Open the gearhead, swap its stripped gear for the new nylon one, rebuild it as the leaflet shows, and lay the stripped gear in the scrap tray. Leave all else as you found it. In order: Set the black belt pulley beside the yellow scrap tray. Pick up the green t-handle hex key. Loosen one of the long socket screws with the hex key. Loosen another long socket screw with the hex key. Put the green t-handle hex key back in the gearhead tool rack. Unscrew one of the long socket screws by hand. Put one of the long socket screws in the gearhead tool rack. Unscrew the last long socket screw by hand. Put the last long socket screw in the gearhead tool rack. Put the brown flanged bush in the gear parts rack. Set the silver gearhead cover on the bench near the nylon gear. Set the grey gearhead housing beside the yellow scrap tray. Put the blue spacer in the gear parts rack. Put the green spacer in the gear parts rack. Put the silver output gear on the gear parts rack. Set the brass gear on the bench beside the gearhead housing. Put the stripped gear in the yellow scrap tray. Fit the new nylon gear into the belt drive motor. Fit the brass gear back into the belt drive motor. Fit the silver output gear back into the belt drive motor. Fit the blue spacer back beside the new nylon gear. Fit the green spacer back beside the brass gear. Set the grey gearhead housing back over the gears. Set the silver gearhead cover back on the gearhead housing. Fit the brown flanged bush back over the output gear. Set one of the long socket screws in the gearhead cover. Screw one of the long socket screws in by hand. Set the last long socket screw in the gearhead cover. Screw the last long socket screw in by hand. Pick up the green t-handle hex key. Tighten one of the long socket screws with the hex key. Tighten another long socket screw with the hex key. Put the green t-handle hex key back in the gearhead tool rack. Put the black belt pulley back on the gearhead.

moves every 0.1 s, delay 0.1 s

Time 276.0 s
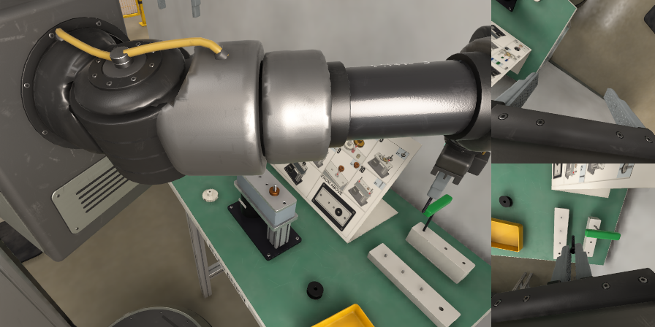C543 R598628360499600500565500576009e573537308 L458579481500600500417500556110e399505467

R545509495500519499500
R538519495500516499500
R531529496500513499500
R519538497500508499500
R509541499500504499500
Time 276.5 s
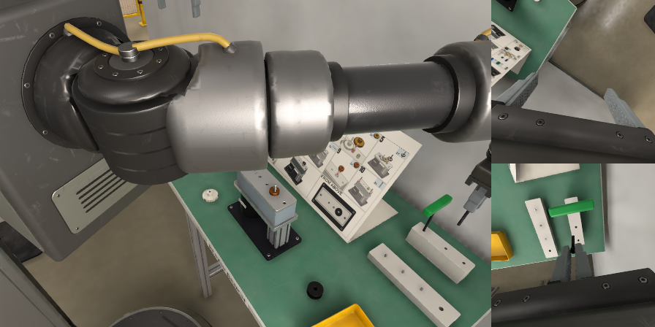C543 R618637357499600500584500554009e573543320 L458579481500600500417500556110e399505467

R502539500
R500536500
R499528500
R499520499
R499510499
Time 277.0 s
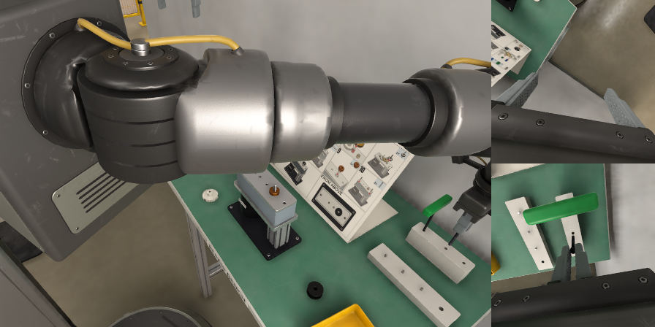C543 R619654357500600500585500553009e572556326 L458579481500600500417500556110e399505466

R500504500
hold
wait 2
R499500500
R499502501
R499503501
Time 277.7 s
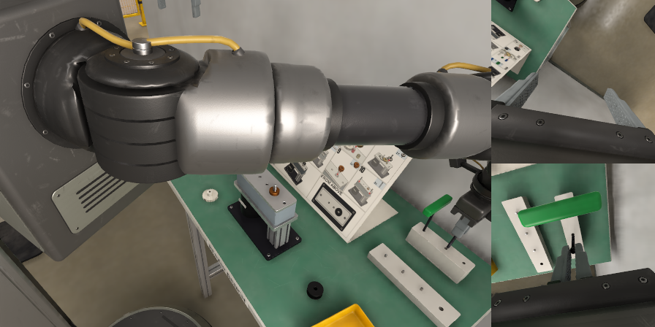C543 R619656357500600500585500553009e572557327 L458579481500600500417500556110e399505466

R500505501
R500505501
R500506501
R500506500
R500506500
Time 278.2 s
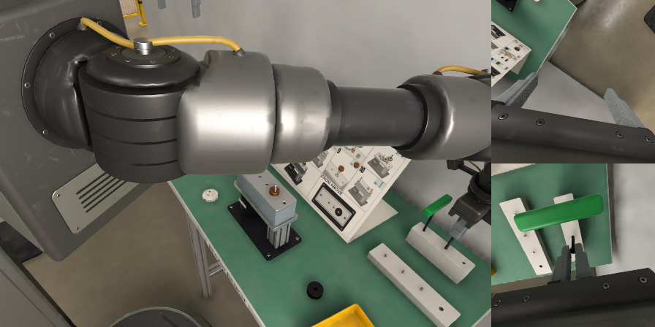C543 R619658357500600500585500553009e571559328 L458579481500600500417500556110e399505466

R500505500
R500505500
R500506500
R499507500
R500506500
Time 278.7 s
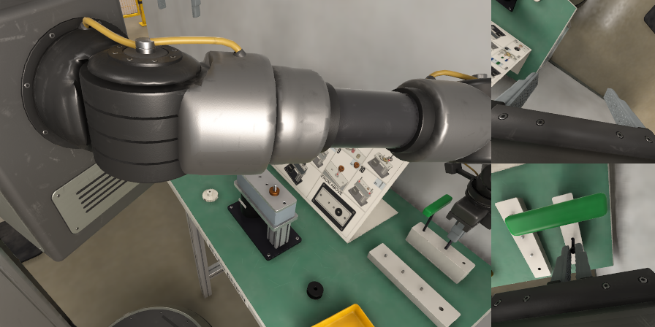C543 R619661357500600500585500553009e570562330 L458579481500600500417500556110e399505466

R500505500
R500505500
R499506500
R500507500
R500507500
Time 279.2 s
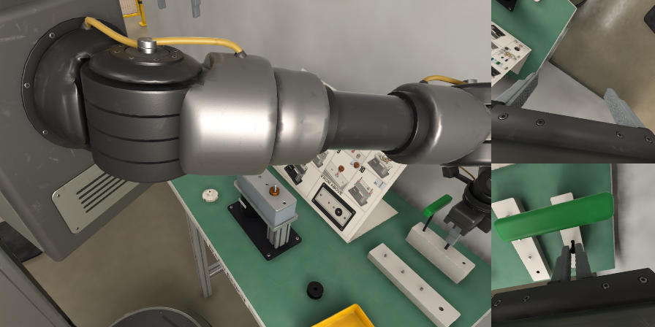C543 R619664357500600500585500553009e570564331 L458579481500600500417500556110e399505466

R501506500
R500505500
R500505500
R500506500
R500506500
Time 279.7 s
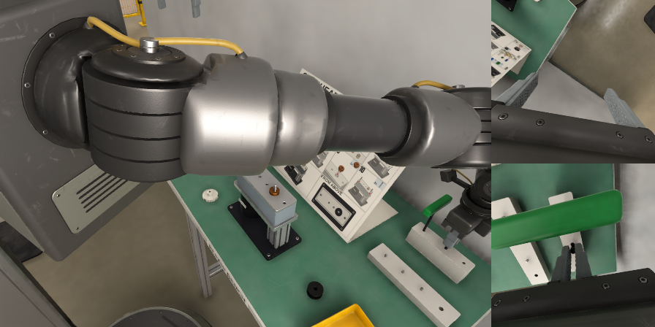C543 R619668357500600500585500553009e568567333 L458579481500600500417500556110e399505466

R499506500
R499506501
R500500500
hold
hold
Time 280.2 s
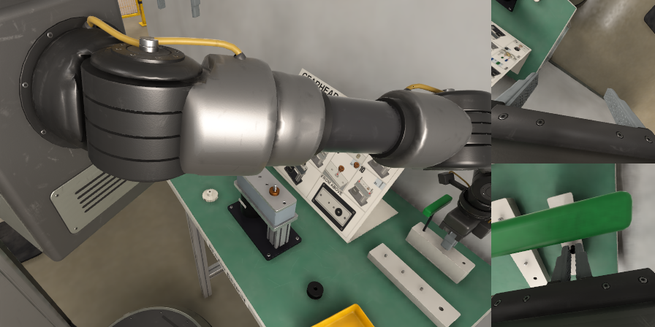C543 R619669357500600500585500553009e568569335 L458579481500600500417500556110e399505466

hold
hold
hold
R500500500500500500509
hold
hold
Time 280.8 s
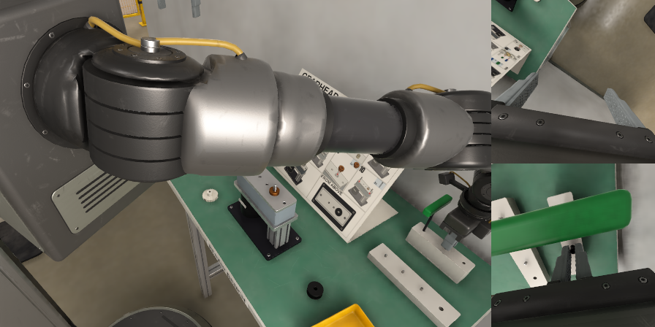C543 R619669357500600500585500553009e568569334 L458579481500600500417500556110e399505466

hold
R499499500
hold
hold
R500500500
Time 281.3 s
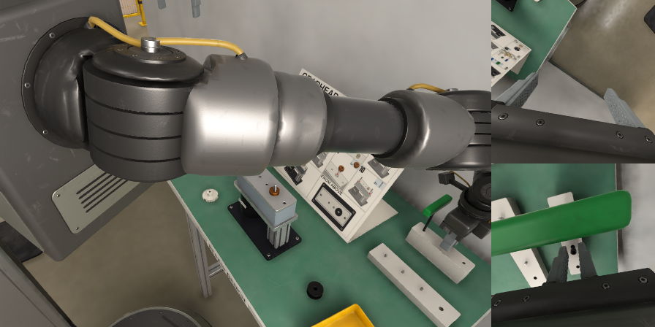C543 R619669357500600500585500553018e568569334 L458579481500600500417500556110e399505466

hold
hold
hold
R499493500
R499485499
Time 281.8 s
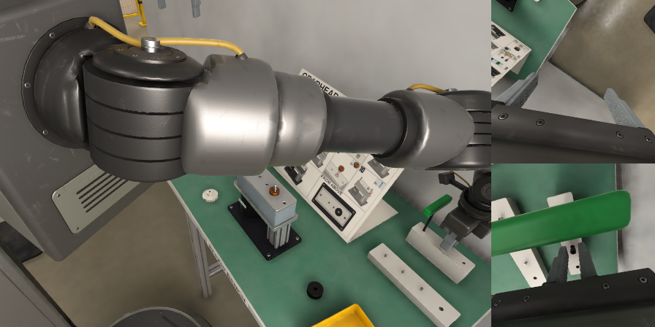C543 R619669357500600500585500553018e568569334 L458579481500600500417500556110e399505466

R499472500
R499461501
R500454501
R499452499
R494453499
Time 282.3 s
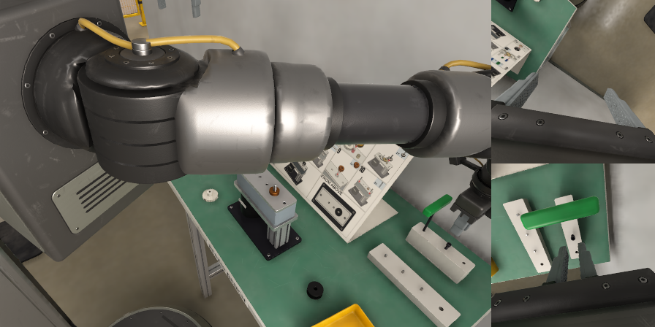C543 R619652358500600501585499553018e572557327 L458579481500600500417500556110e399505466

R487457499
R476465500
R466474500499500501500
R457483500
R452489501
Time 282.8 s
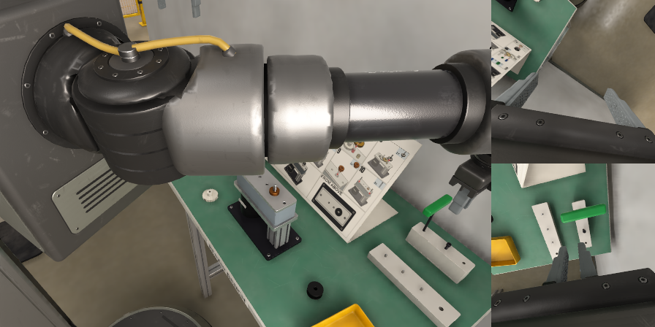C543 R608635358500600500585500553018e574543314 L458579481500600500417500556110e399505466

R446493500
R444494501
R443497502
R442498506
R443499509e501498506
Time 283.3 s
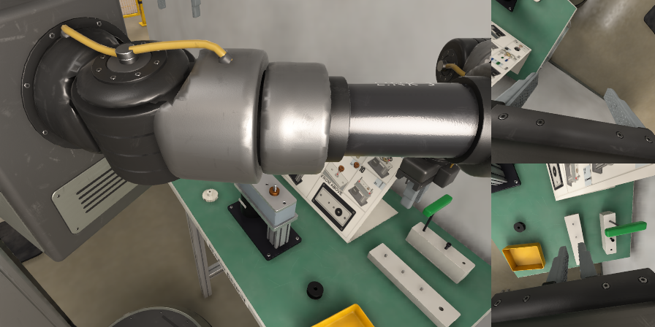C543 R581631358501600500585499553018e573542303 L458579481500600500417500556110e399505466

R444499512e501496515
R445499516e501491526
R446499519e500491535
R447499524e499493543
R450502527e496498549
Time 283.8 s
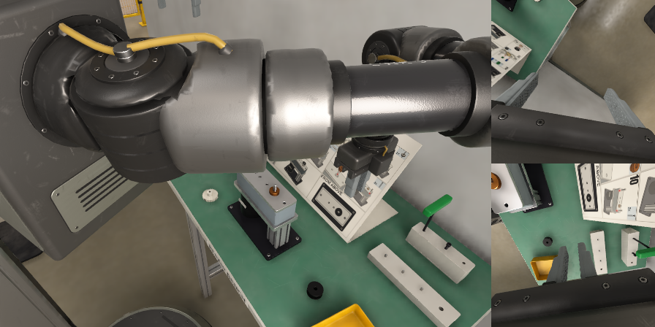C543 R554631366500600500585500553018e574539312 L458579481500600500417500556110e399504467

R452501531
R453500533
R454500535
R454502534e480494560
R454502533e475490559
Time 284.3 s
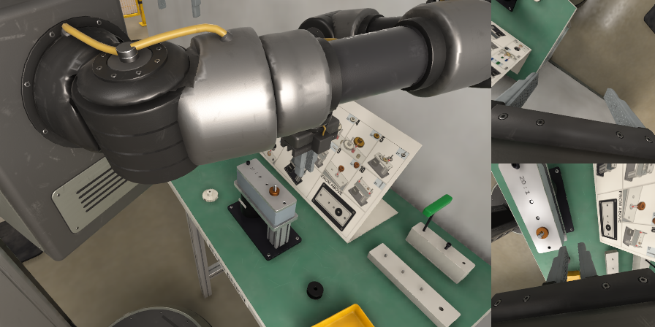C543 R531631382500600500585500553018e570538339 L458579481500600500417500556110e399505467

R454500532e472491556
R455500530e471498550
R457500530
R463504524
R473506518
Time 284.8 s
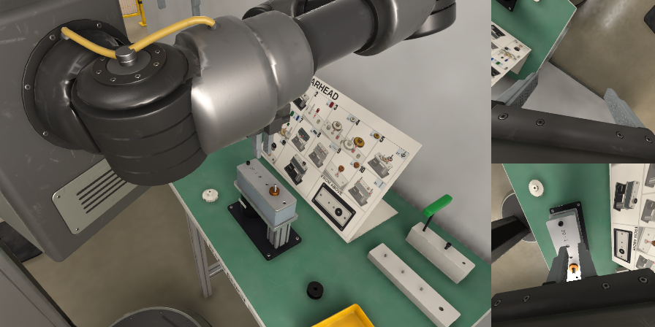C543 R509632398500600500585500553018e556536366 L458579481500600500417500556110e399505466

R483514511
R492520506
R497520501
R500516499
R500510499
